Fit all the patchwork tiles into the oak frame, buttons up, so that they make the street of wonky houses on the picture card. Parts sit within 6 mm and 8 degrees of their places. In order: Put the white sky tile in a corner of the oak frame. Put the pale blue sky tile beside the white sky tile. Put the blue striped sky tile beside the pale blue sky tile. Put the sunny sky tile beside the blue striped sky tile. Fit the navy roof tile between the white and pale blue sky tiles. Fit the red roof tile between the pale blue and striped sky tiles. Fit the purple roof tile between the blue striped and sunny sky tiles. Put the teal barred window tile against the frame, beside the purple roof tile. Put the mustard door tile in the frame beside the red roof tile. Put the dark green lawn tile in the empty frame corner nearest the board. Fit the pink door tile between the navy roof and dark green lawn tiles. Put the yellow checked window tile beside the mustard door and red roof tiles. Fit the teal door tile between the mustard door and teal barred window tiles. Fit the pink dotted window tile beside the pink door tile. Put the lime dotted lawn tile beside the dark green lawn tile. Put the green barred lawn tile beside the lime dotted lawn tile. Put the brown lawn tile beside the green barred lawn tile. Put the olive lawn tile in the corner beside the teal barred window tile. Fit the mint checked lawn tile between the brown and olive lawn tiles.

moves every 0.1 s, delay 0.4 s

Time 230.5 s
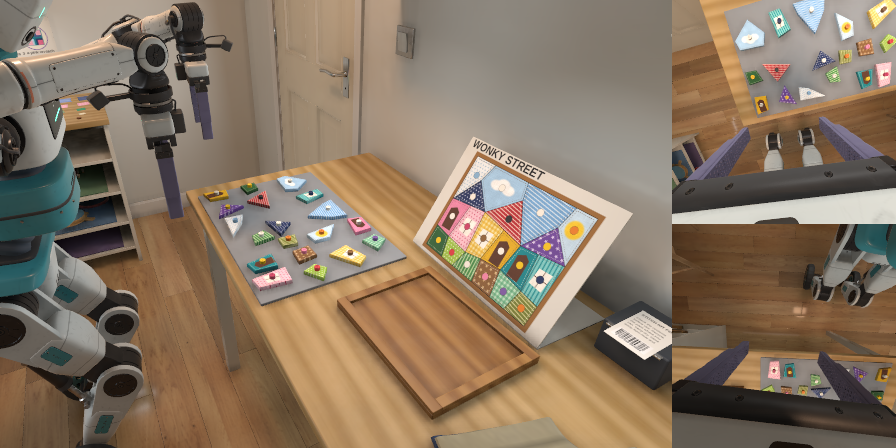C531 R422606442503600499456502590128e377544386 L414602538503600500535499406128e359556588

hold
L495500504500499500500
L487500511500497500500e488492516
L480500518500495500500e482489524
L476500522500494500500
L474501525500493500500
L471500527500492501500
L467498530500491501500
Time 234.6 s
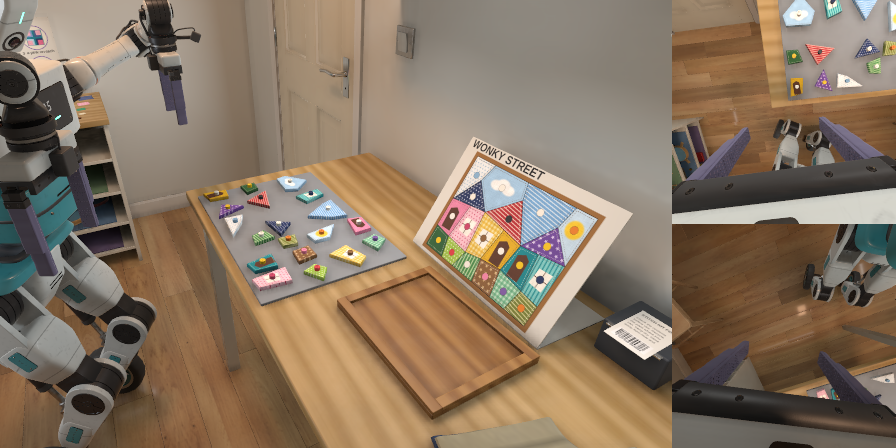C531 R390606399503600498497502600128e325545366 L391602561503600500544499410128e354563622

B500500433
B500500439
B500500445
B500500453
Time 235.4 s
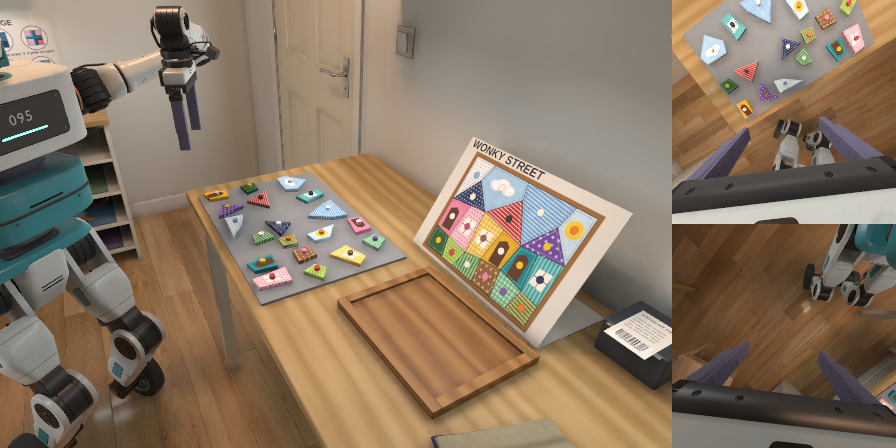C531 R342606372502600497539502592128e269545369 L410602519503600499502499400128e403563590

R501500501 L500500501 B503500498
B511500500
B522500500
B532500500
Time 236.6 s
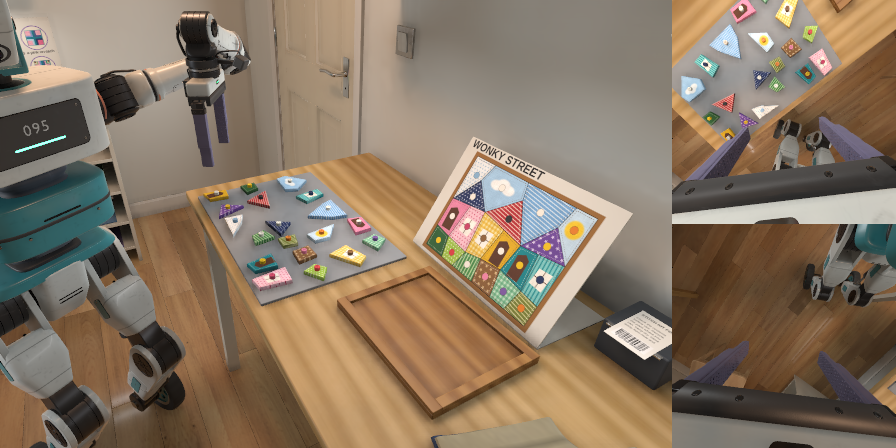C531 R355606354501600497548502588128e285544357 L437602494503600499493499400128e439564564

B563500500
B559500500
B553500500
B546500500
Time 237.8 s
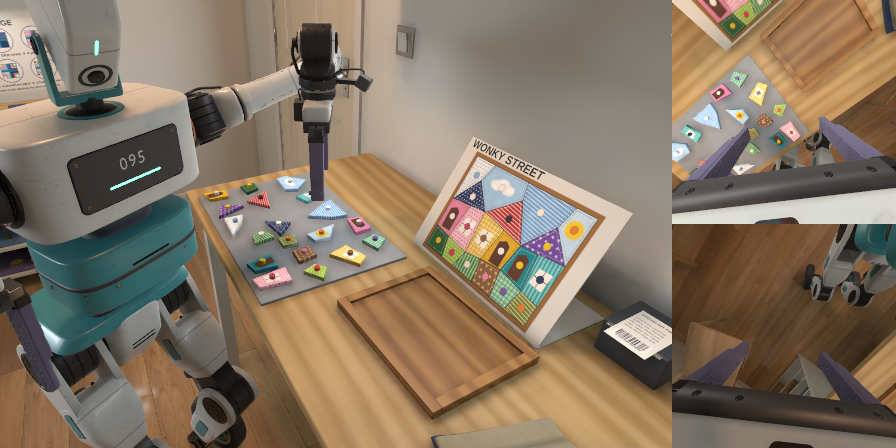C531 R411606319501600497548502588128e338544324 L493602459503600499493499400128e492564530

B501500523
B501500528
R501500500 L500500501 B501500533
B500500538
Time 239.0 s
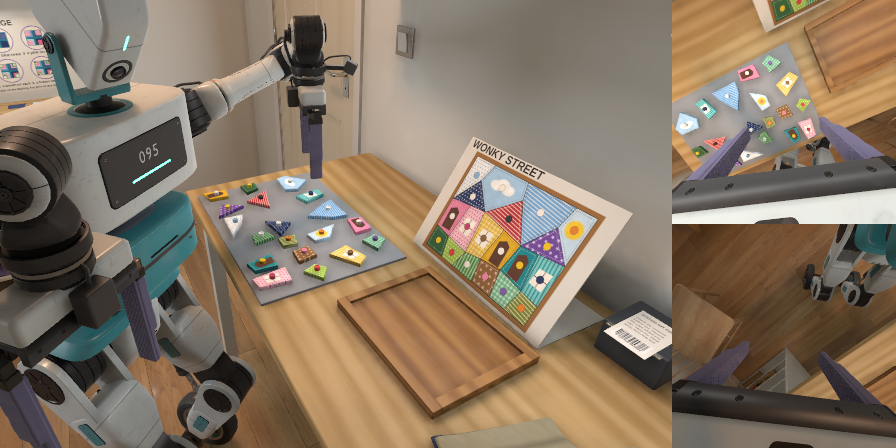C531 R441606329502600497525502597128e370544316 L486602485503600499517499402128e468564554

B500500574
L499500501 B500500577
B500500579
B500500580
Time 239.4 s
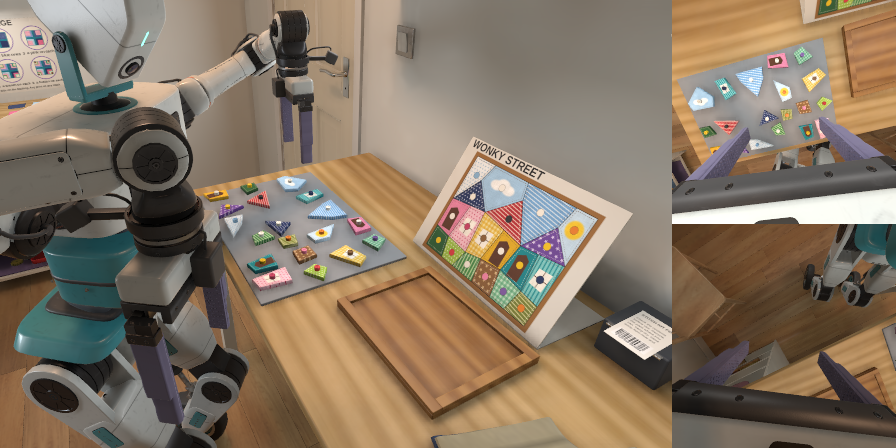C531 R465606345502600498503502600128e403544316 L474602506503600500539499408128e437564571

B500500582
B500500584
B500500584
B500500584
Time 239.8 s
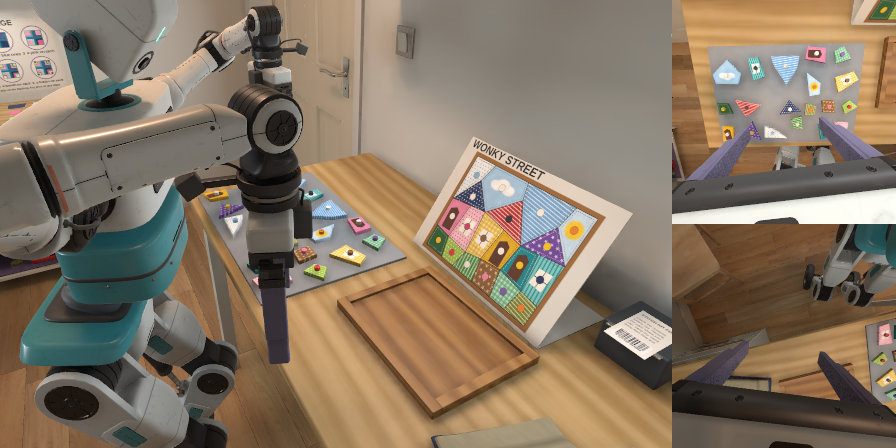C531 R484606363503600498482502598128e426544321 L459602524503600501557499418128e414564578

B500500585
B500500585
B500500584
B500500582
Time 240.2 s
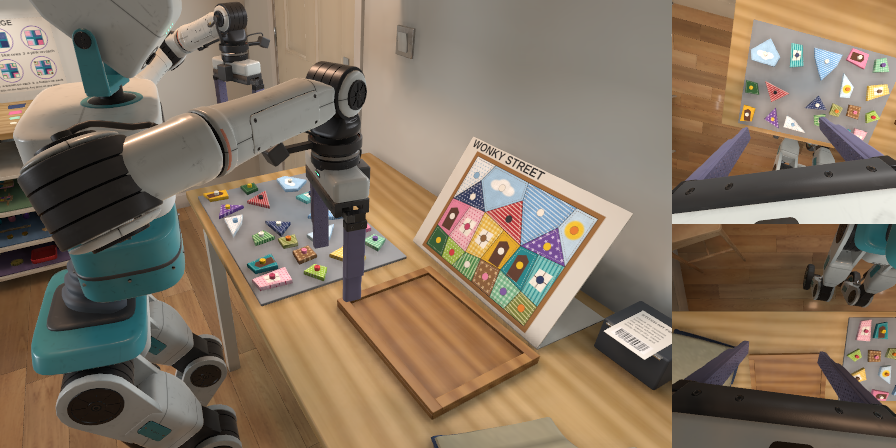C531 R502606391503600499458502590128e456544335 L437602540503600502576499435128e379564581

B500500581
B500500580
B500500578
B500500575
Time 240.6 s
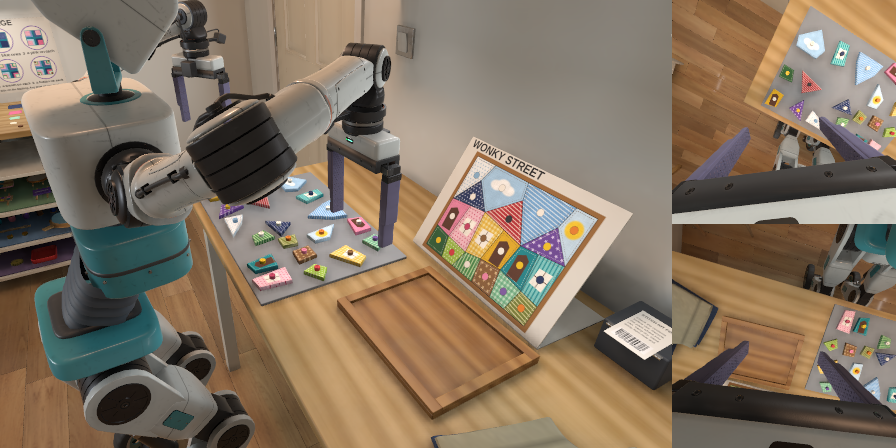C531 R512606423503600500436502576128e482544357 L411602550503600502590499457128e344564575

B500500572
B500500569
B500500566
L501500500 B500500562
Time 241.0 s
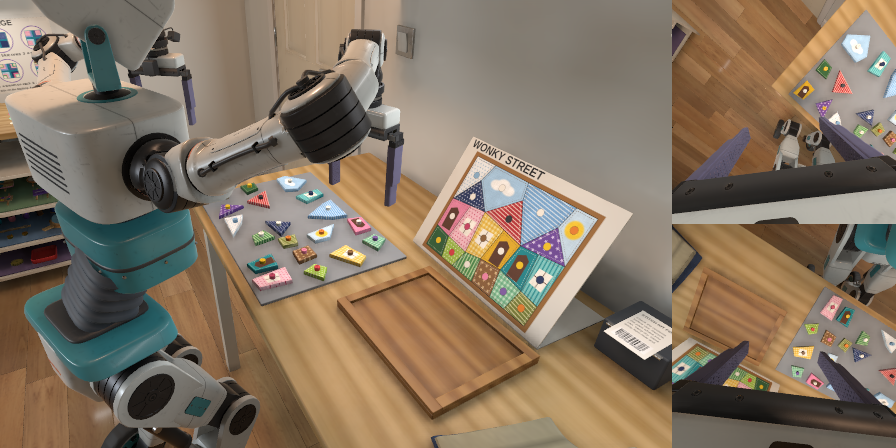C531 R513606458503600501417502556128e503544390 L381602553502600503599499483128e307564556

B500500558
B500500554
B500500550
B500500545
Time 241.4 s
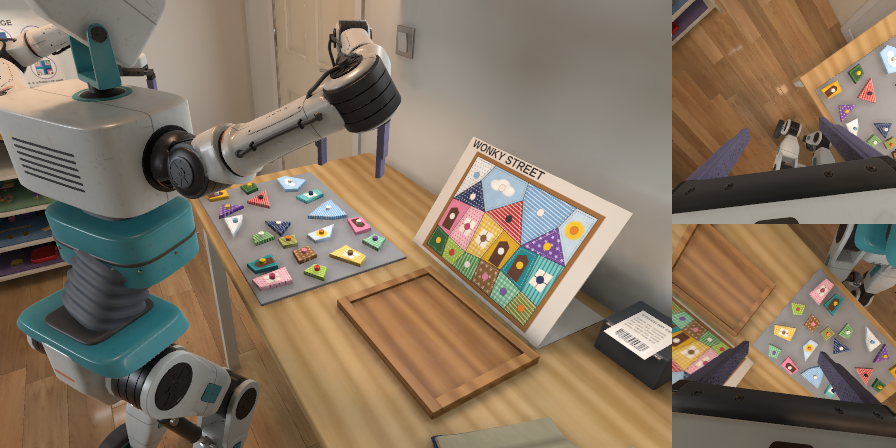C531 R507606484503600501407502538128e512544415 L359602549501600503600499504128e286564538

R500500499 B500500540
B500500535
B500500530
B500500525
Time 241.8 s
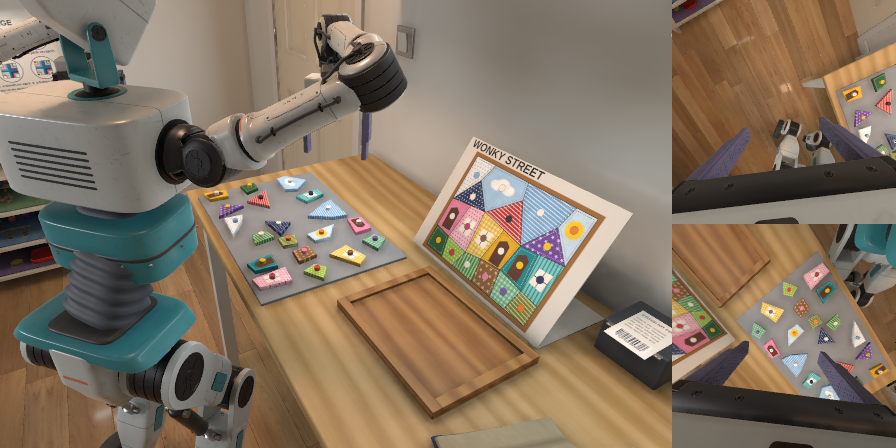C531 R499606503503600502402502522128e515544435 L342602544501600503598499520128e273564521

B500500520
B500500514
R501500499 L501500501 B500500508
hold
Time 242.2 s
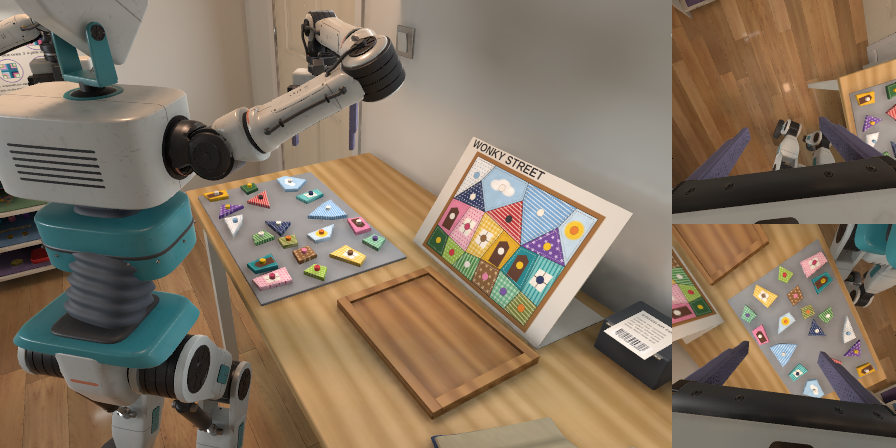C531 R494606513502600502401502513128e516544444 L333602539500600503596499529128e267564512

hold
hold
hold
hold
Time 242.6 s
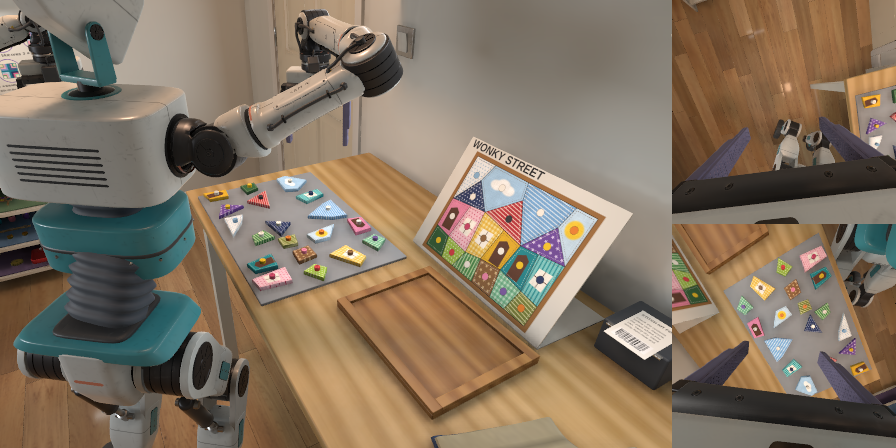C531 R490606518502600502400502508128e516544450 L329602537500600503594499534128e264564507

R501500500
R502501499500502501500
R504503497501503501500
R505505496501505502500e503506492
R506507496501506503500e503507491
R507508495501507503500e505511489
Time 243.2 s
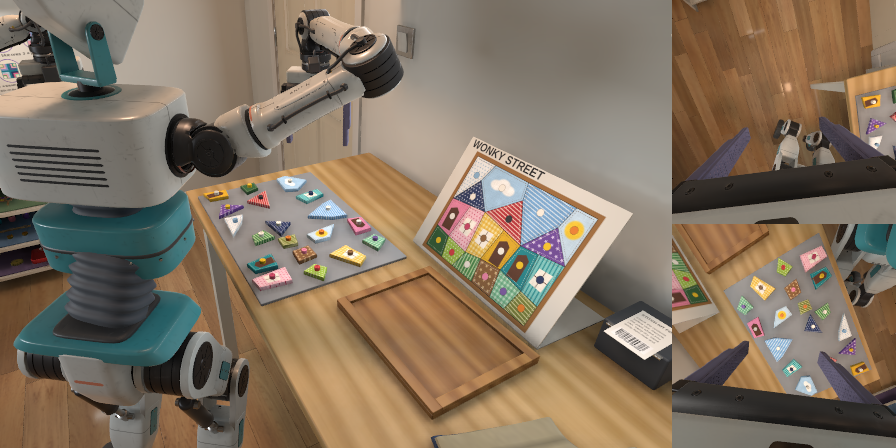C531 R491606518502600502400502509128e516545450 L329602537500600503594499534128e265564507

R507510494501508504500e506515488
R505513494501509505500e506518488
R503516495501509506500e506521489
R500517496501509506500e507523490
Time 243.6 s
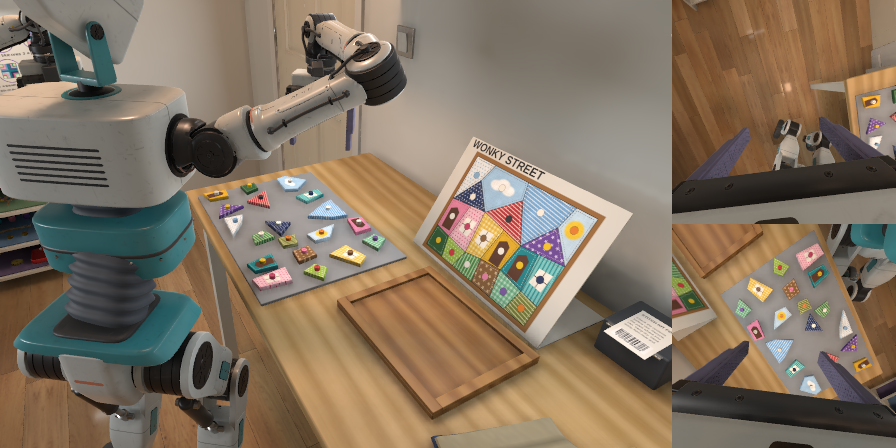C531 R493608516499600504401499515128e518548447 L329602537500600503594499534128e265564507

R496519497500509507500e507526493
R491521499500508508500e507529495
R486523501500506509500e506531498
R480522503500505509500e505532503
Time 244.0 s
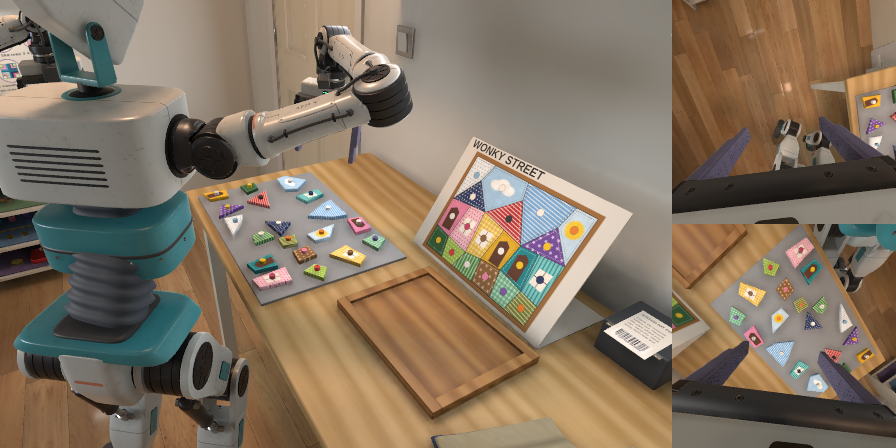C531 R494615514491599506405489530128e521559440 L329602537500600503594499534128e265564507

R475522506499504509500e504533508
R469521508499502509500e503533513
R464519509499500508500e502539520
R460516510499498507500e501527524
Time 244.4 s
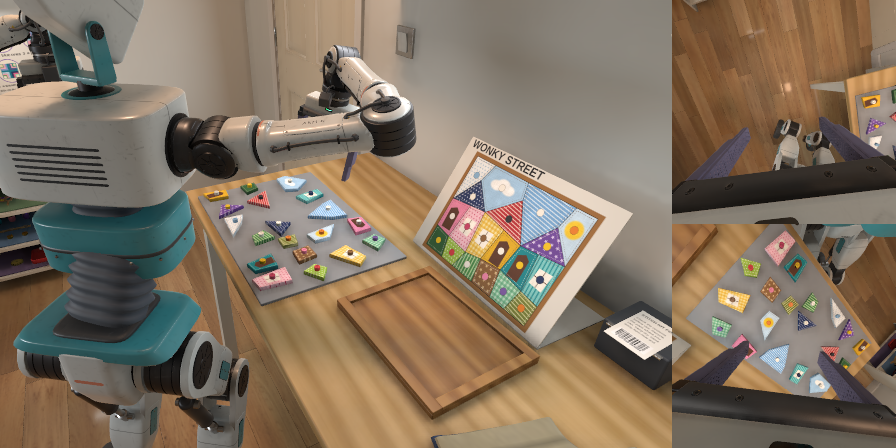C531 R490623513480598508410479539128e523569439 L329602537500600503594499534128e265564507

R456513511499496506500e499518528
R452511510499495505500e497516533
R453509507499493502500e495513537
R456507504499492500500e494508537
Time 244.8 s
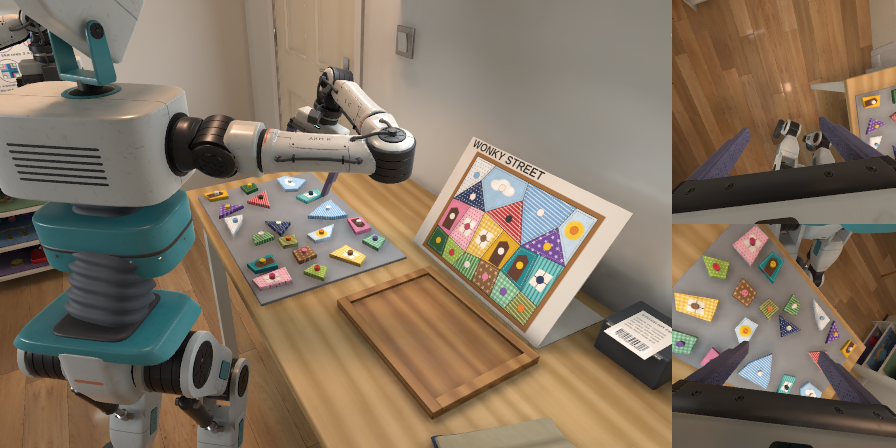C531 R475633517467594507416467542128e525587448 L329602537500600503594499534128e264564507

R458505503500492499500e492502537
R462505501500492497500e491497537
R466505498500492495500e490492536
R472505497501492494500e488488534
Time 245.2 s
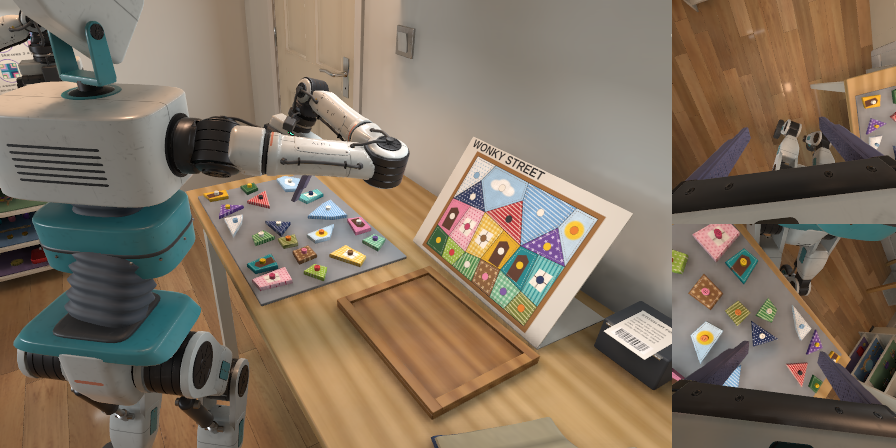C531 R457638520462592503414464537128e523592460 L329602537500600503594499534128e265563507

R477505497501493493500e488484531
R483506496502493491500e487482529
R488505496502494491500e486480526
R492505497502495491500e488479522
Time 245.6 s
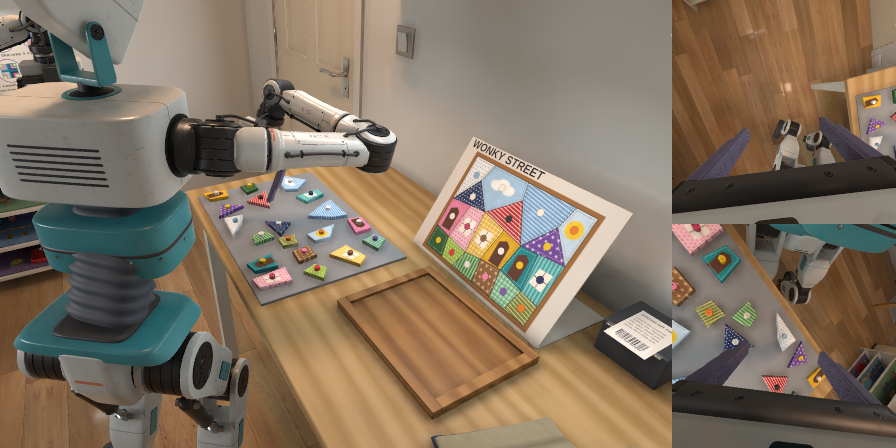C531 R441640521467594498409469526128e519591477 L329602537500600503594499534128e265564507

R496505497502495491500e487480519
R500505497503496491500e488480515
R502504498503497491500e489481513
R503503500502498493500e490483510
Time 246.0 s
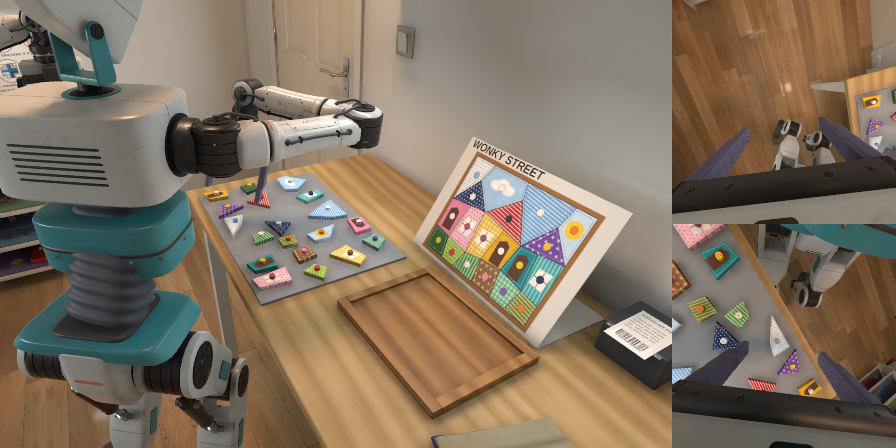C531 R433642519480598497403481515128e513583490 L329602537500600503594499534128e265564507

R503502500501499494500e493485507
R504502500501499495500e494489505
R503501500501499496500e495492504
hold
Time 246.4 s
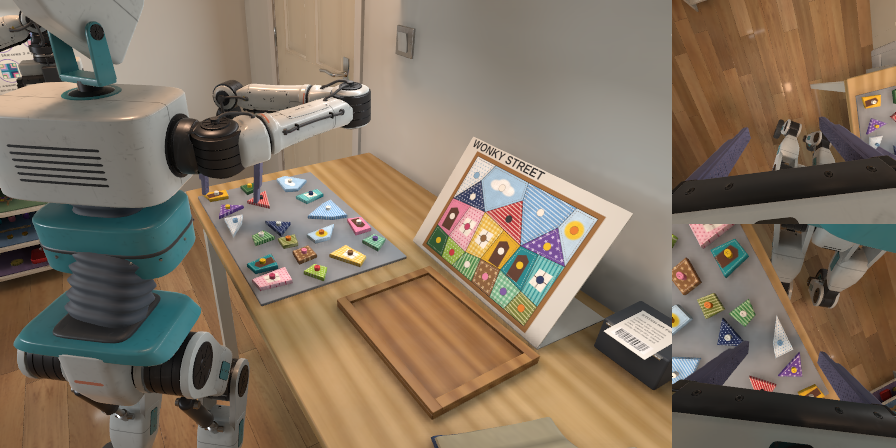C531 R433644518494600500401494509128e507574498 L329602537500600503594499534128e265564507

hold
hold
hold
hold
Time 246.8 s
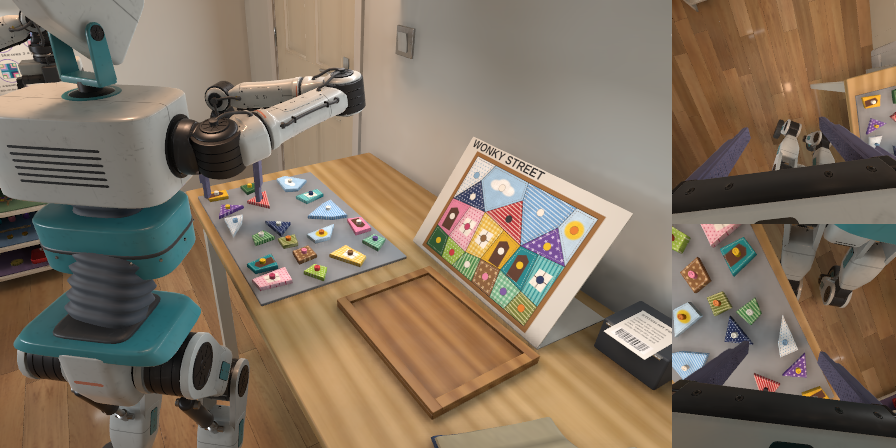C531 R434645518502600502400502507128e504569500 L329602537500600503594499534128e265564507

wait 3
R500504500500500500460
R500508500500500500460
R499512500500500500460
R499514501
R499516502501499500460
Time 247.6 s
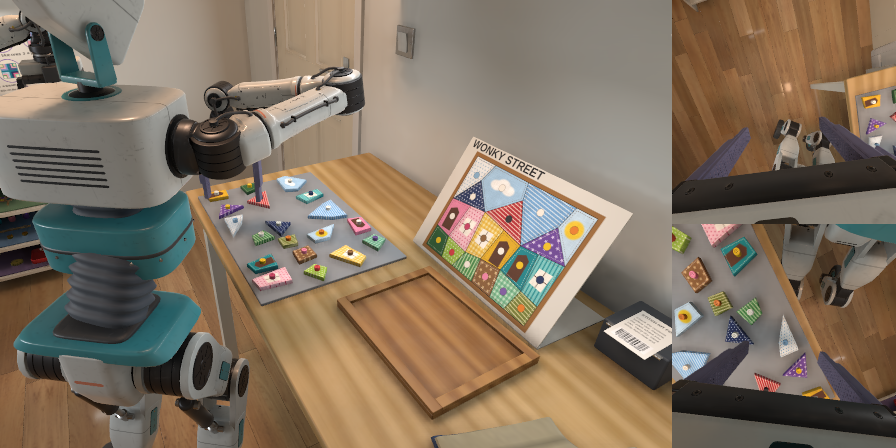C531 R434645518502600502400502507128e504569500 L329602537500600503594499534128e265564507

R499517502501499500460
R499516501500500500460
R499515501500500500463
R499513500
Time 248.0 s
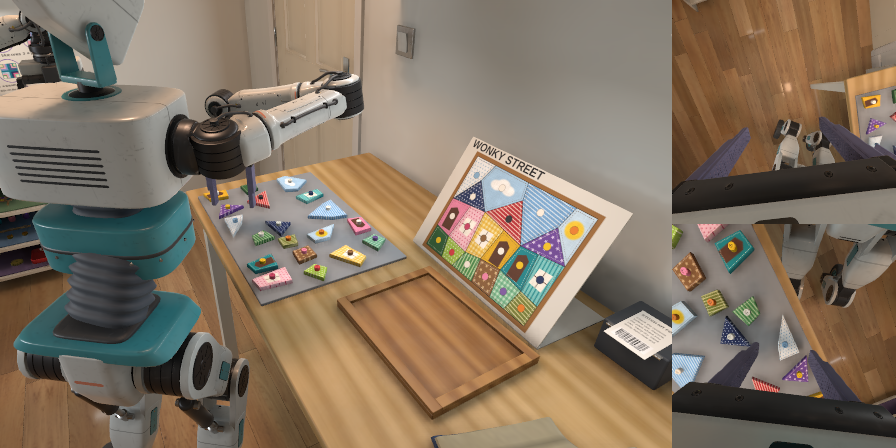C531 R434651519502600502400502507088e504572501 L329602537500600503594499534128e265564507

R500511499
R500510499
R500508500
R500506500
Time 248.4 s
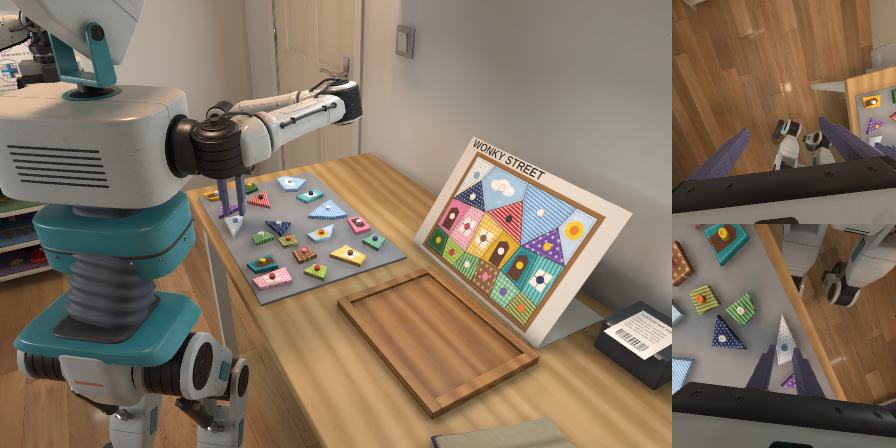C531 R433658519502600502400502506032e503575503 L329602537500600503594499534128e265564507

R499505500
R500503500
R500502500
hold
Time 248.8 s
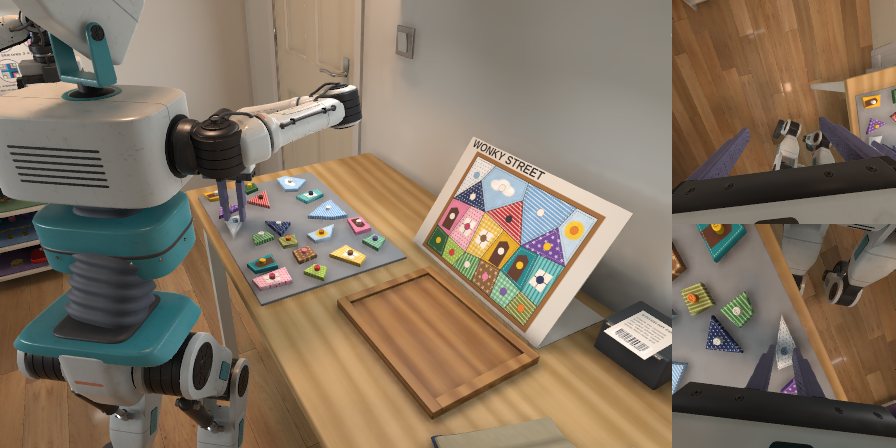C531 R434662519502600502400502506032e503578503 L329602537500600503594499534128e265564507

hold
hold
R500500500500500500495
hold
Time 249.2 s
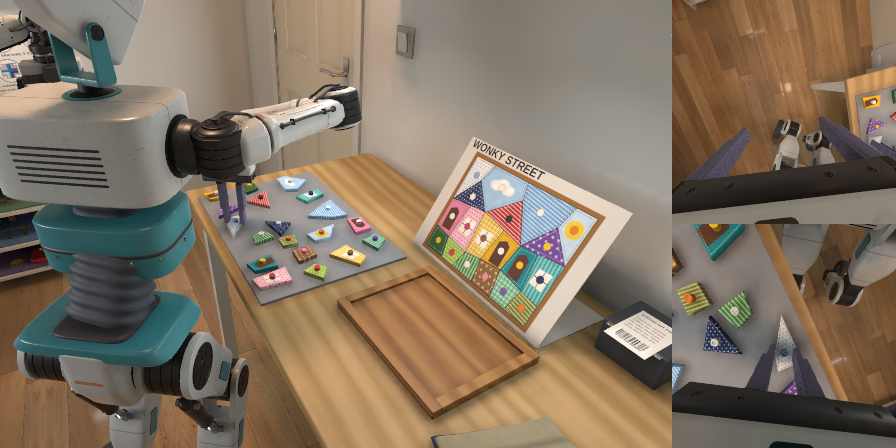C531 R433663519502600503400502506032e503579503 L329602537500600503594499534128e265564507

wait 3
R500500500500500500495
hold
R500500500500500500495
hold
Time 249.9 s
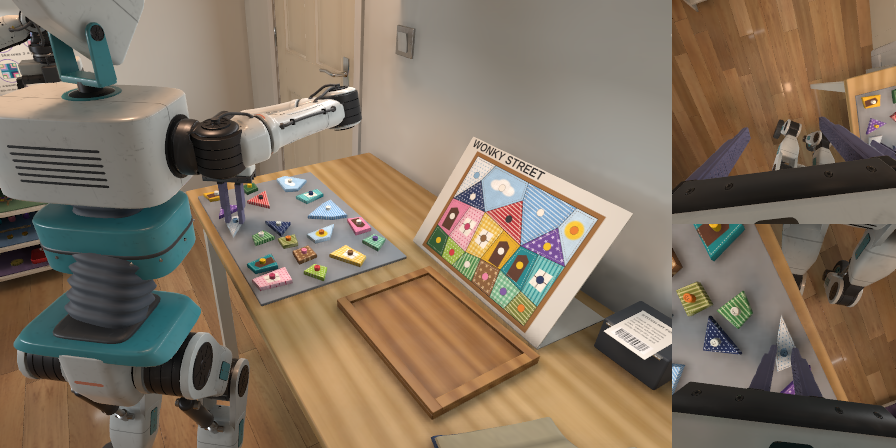C531 R433663519502600503400502506027e503579503 L329602537500600503594499534128e265564507

R500500500500500500495
hold
R500500500500500500496
hold
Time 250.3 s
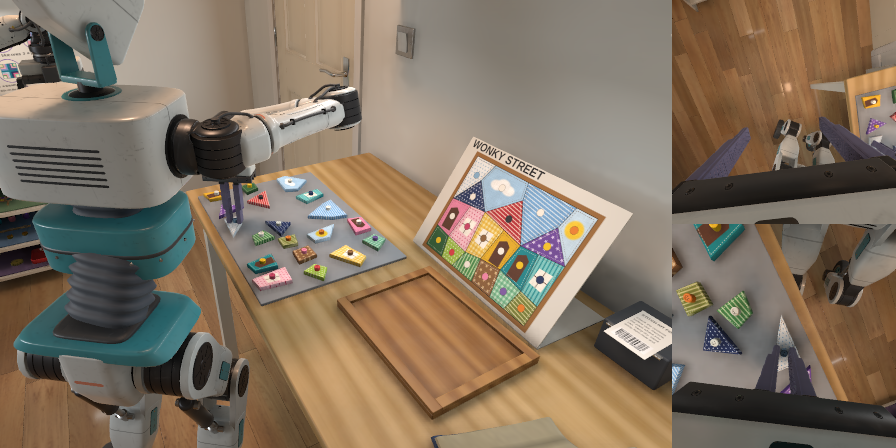C531 R433663519502600503400502506017e503579503 L329602537500600503594499534128e265564507

R500500500500500500496
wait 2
R501493499
R502485499e502488497
R503481500500502500500
R505481501500503500500
R511485502500506500500
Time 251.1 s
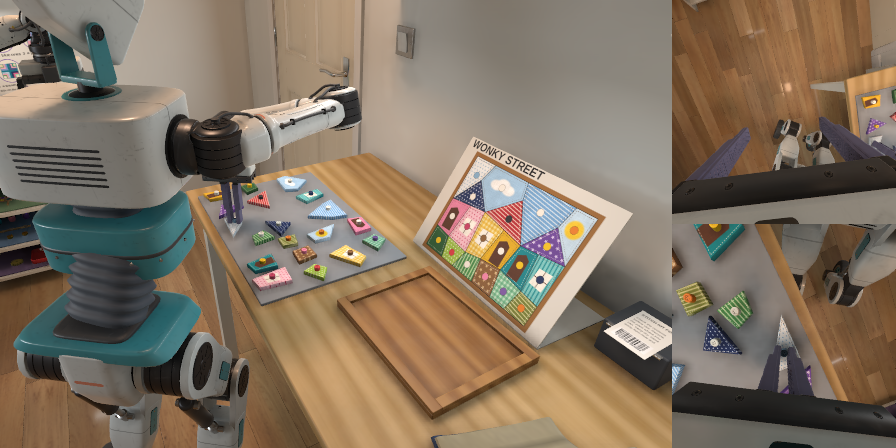C531 R433663519502600502400502506013e503578503 L329602537500600503594499534128e265564507

R520490502500509500500
R531494502500511500500
R540496501500513500500
R547499499499514500500
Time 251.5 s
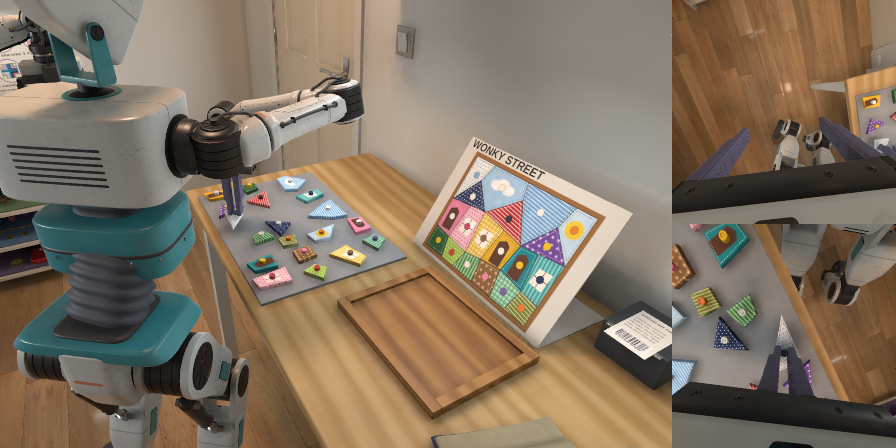C531 R435656519502600503400502509013e504574501 L329602537500600503594499534128e265564507

R550501497499514499500
R551501494500514499500
R551500491500514499500e516504451
R551500489500514499500
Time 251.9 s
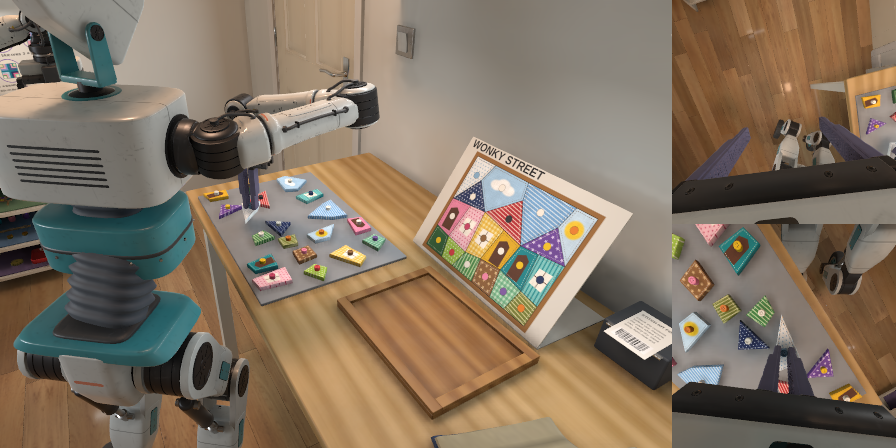C531 R447652519502600503403501525013e513574489 L329602537500600503594499534128e265564507

R550501488500514499500
R548500485500514499500
R547498482500515499500
R547498479500515499500
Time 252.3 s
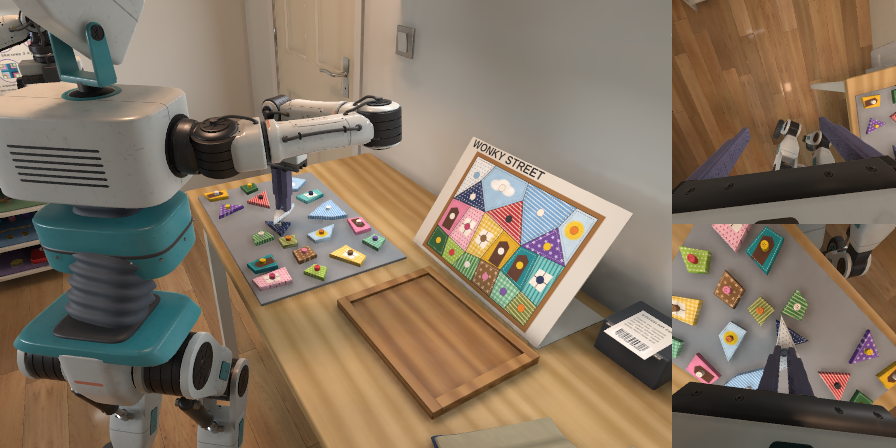C531 R472652516502600502412501547013e524577462 L329602537500600503594499534128e264563507

R547498477499514500500e495511457
R546498475499514500500e492512460
R545499473499514499500e491511462
R543500469500514499500e488509463
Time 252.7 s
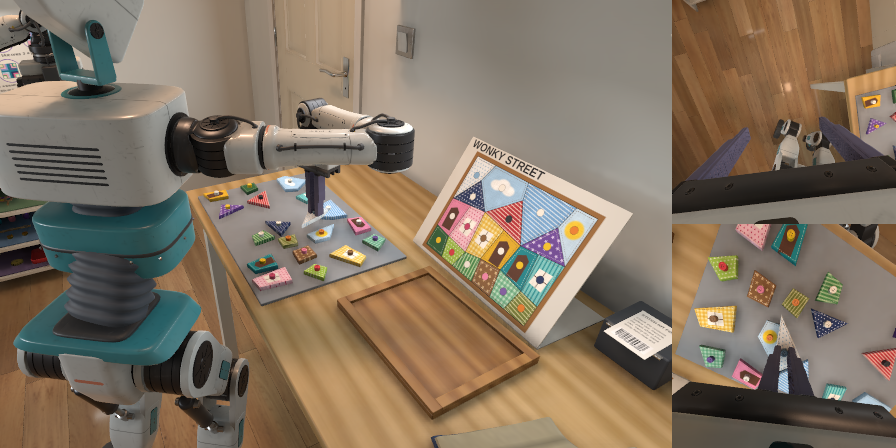C531 R492652509503600501425501566013e524581441 L329602537500600503594499534128e264563507

R541501467500514499500e486509464
R539500466499514499500e486508469
R538500466499514500500
R536500463500514500500
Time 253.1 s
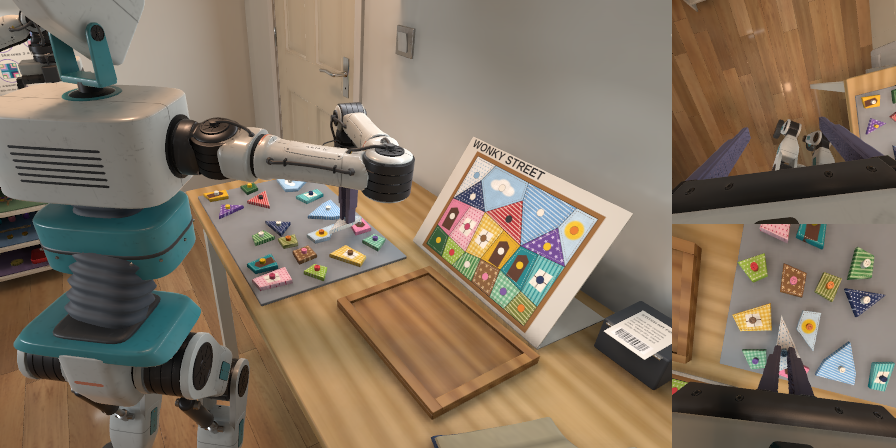C531 R510651499503600500438501579013e522585427 L329602537500600503594499534128e265564507

R535501460500514499500
R532502457499514499500e483506475
R528504457499514499500e483507478
R523505460499514500500e484505481
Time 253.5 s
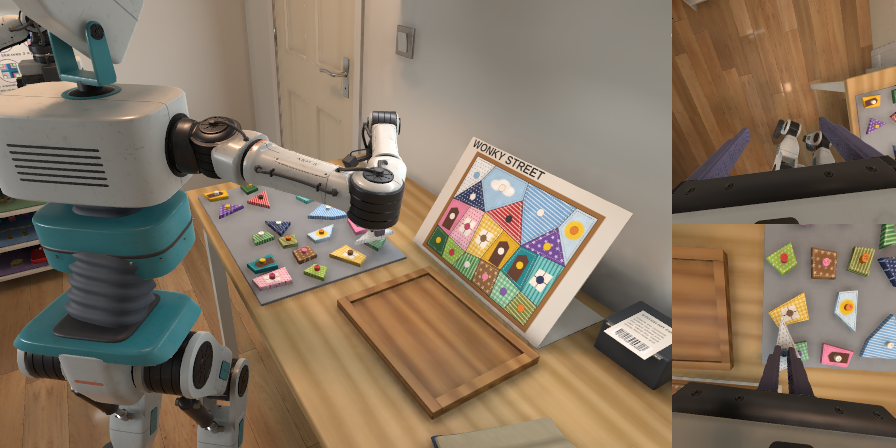C531 R527652484502600500457501590013e516588413 L329602537500600503594499534128e264564507

R519504464500514500500e486502485
R515505472500512499500e489502488
R510505480499510499500e493502492
R506504488499507500500
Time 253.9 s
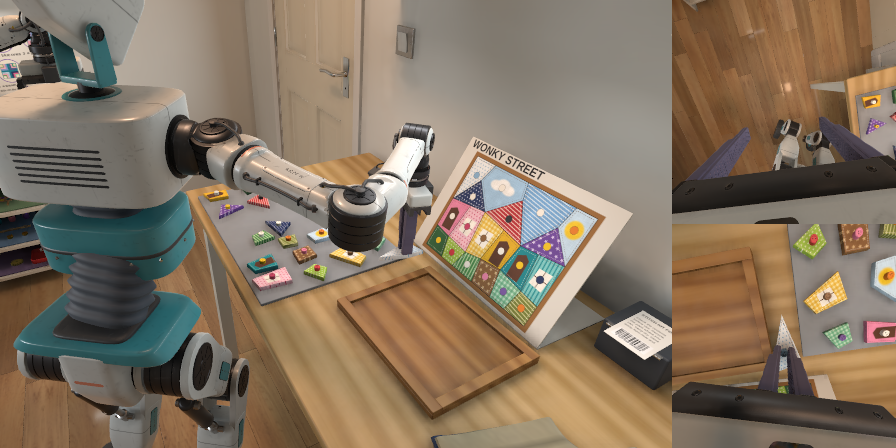C531 R540653466503600499477501597013e508591401 L329602537500600503594499534128e265564507

R503503493500504500500
R501502497500502500500
hold
R500500500
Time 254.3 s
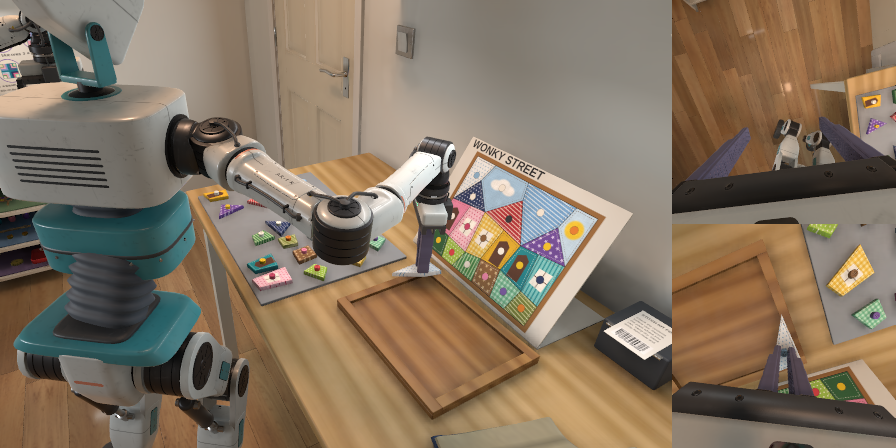C531 R547655453503600498497502600013e503592396 L329602537500600503594499534128e265564507

hold
hold
hold
hold
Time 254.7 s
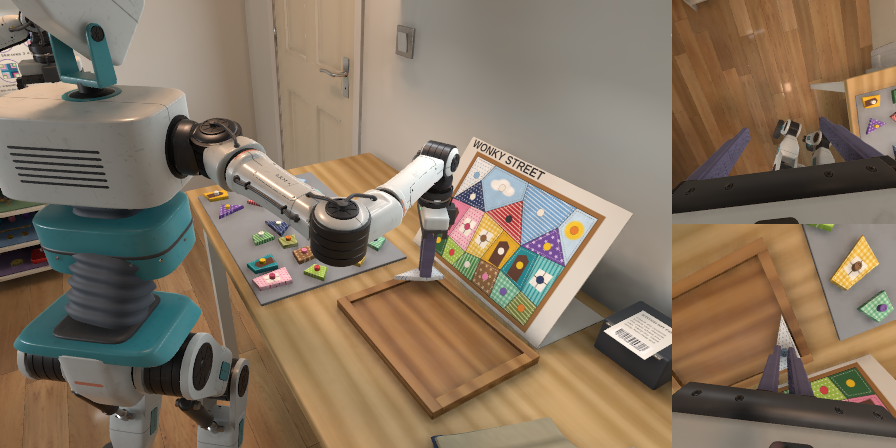C531 R547656452502600498500502600013e502592395 L329602537500600503594499534128e265564507

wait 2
R500502501
R500504502
R501505502
R501506502
R501507501
R500507501
R500506500
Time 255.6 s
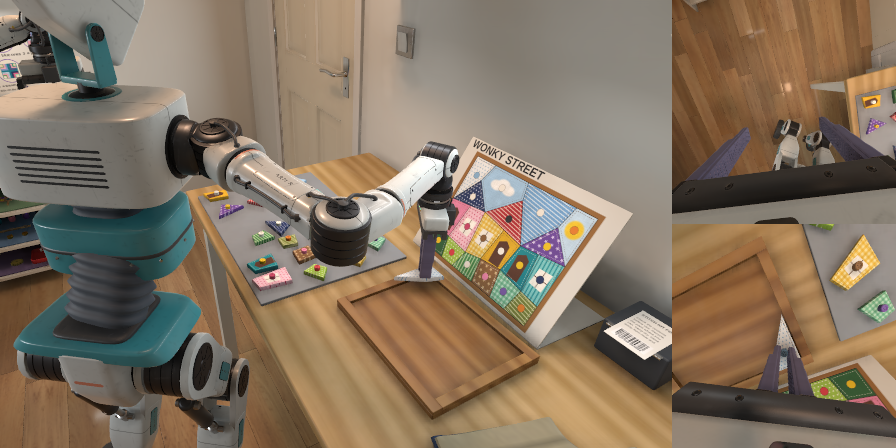C531 R547657452502600498499502600013e503592395 L329602537500600503594499534128e265564507

R500505500
R500504500
R499504500
hold
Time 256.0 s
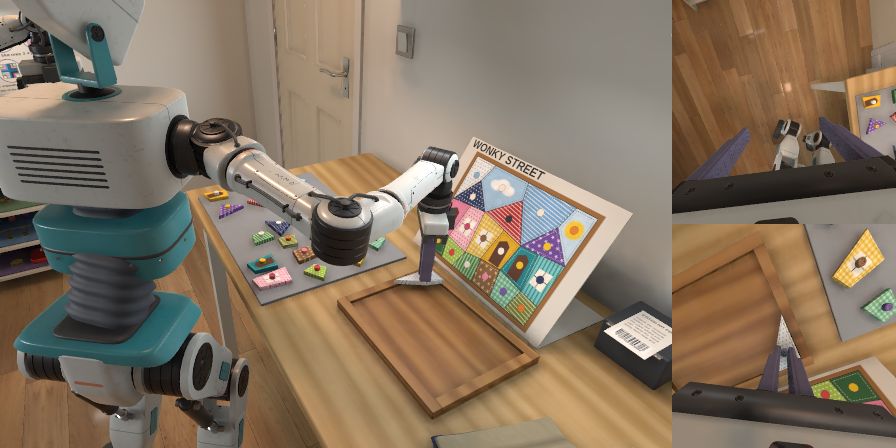C531 R548659453502600498499502600013e503592396 L329602537500600503594499534128e265564507

R500501499
hold
hold
hold
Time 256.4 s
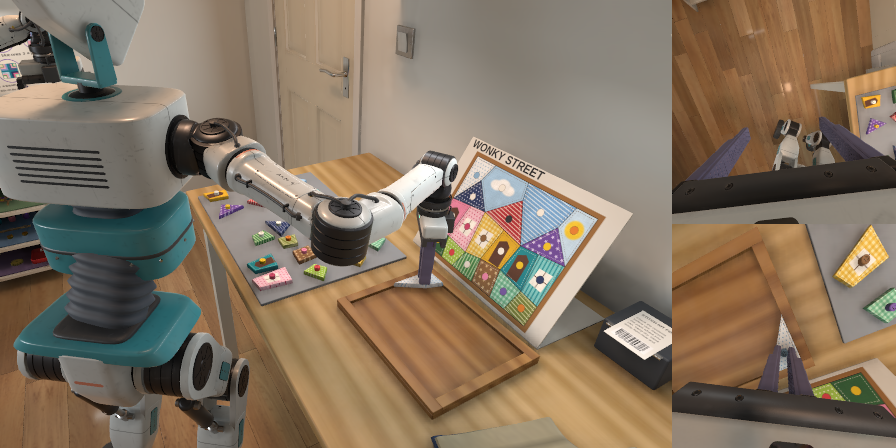C531 R548661453502600498499502600013e503592396 L329602537500600503594499534128e265564507

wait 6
R501501501
R501502501
hold
R500501500
hold
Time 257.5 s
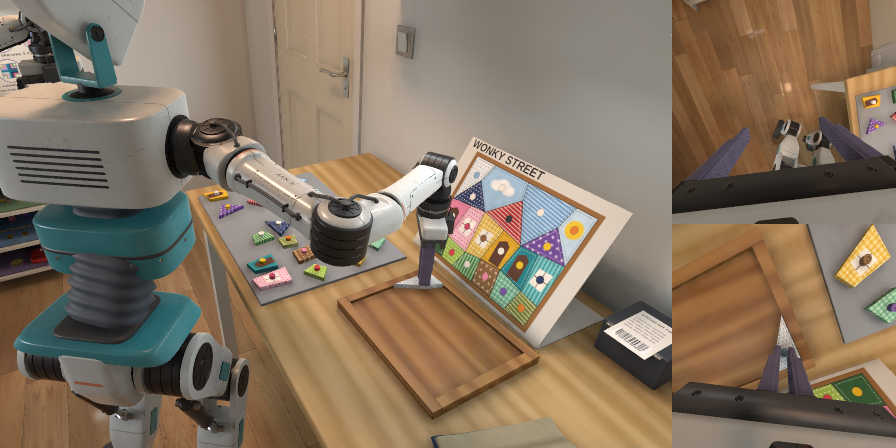C531 R548662452502600498499502600013e503592396 L329602537500600503594499534128e265564507

hold
hold
hold
hold
hold
hold
R500502500500500500517
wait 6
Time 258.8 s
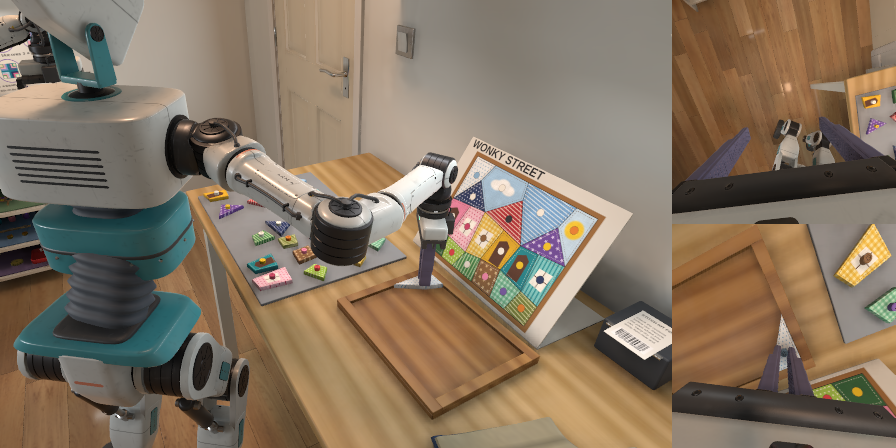C531 R548662453502600498499502600015e503592396 L329602537500600503594499534128e265564507

hold
R499495499e499502500
R499488499e499501500
R499484503500499500500e501498501
R496485507500498500500e503498502
R491490514500497500500
